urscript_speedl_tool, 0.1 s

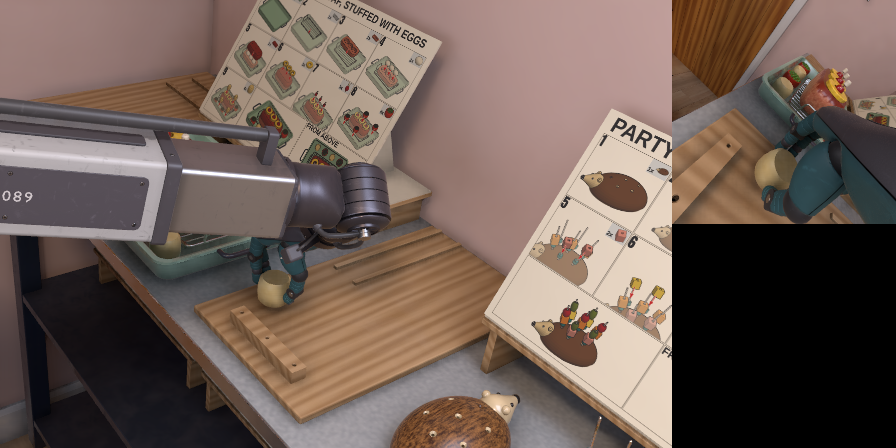R -3 683 955, -1 100 9, -69 -7 72, 40, tips 15 18 122, 24 73 123, 6 73 123, -8 28 64, -17 31 56. Base. Camera 731, 6 52 85, 99 -12 0

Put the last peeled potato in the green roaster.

speedl(in_tool([-0.004, 0.010, -0.046, 0.00, 0.00, 0.00]), a=5)
rq_move(188)
set_thumb([0.000, 0.019, -0.010])
set_index([0.000, 0.000, 0.000])
set_middle([0.000, -0.011, -0.008])
set_ring([0.000, 0.000, 0.000])
set_little([0.000, 0.000, 0.000])
set_base([0.000, 0.000, 0.00])
